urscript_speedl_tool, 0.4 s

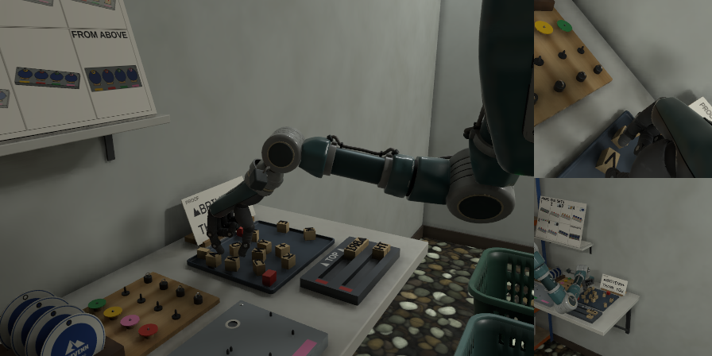R -78 364 749, 0 100 0, -96 0 27, 15, tips 15 25 124, 15 68 125, 6 43 74, -10 40 66, -21 39 60. Base. Camera 412, -1 29 96, 100 3 0

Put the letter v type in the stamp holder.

speedl(in_tool([-0.001, -0.002, 0.015, 0.00, 0.00, 0.00]), a=5)
rq_move(216)
set_thumb([0.000, 0.000, 0.000])
set_index([0.000, 0.000, 0.000])
set_middle([0.000, 0.000, 0.000])
set_ring([0.000, 0.000, 0.000])
set_little([0.000, 0.000, 0.000])
set_base([0.000, 0.000, 0.000])
